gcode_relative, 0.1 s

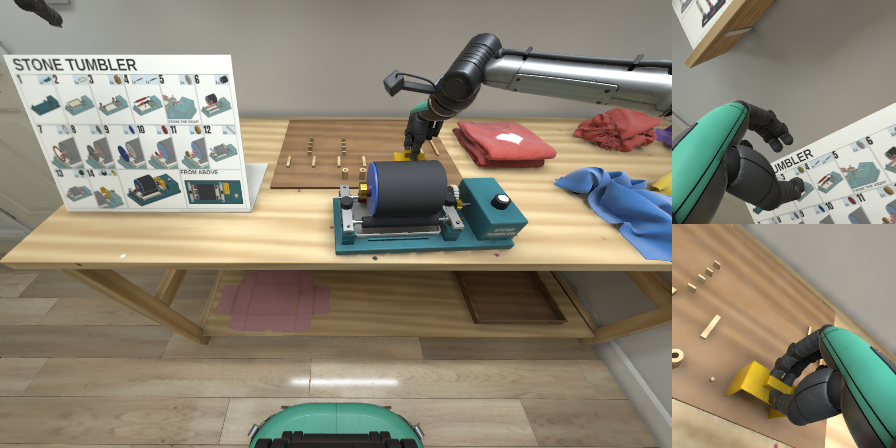R 679 -181 84, 0 0 -100, 100 -6 0, 8, tips 15 34 124, 24 56 125, 6 57 125, -10 40 64, -21 39 58. L 573 336 353, 48 9 -87, -86 -15 -49, 38, tips 15 -20 125, 24 -73 125, 6 -73 125, -10 -40 66, -21 -39 59. Base. Head 0 34. Camera 200 0 376, 65 0 -76, 0 -100 0

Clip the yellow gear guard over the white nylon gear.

T1 G91 G1 X0.0 Y0.0 Z3.9 A0.0 B0.0 C0.0 S0.0
T1 M100 (ring) 0.0 -0.1 -1.2
T1 M100 (little) 0.1 0.0 -1.2
T2 G91 G1 X0.0 Y0.0 Z0.0 A0.0 B0.0 C0.0 S37.9
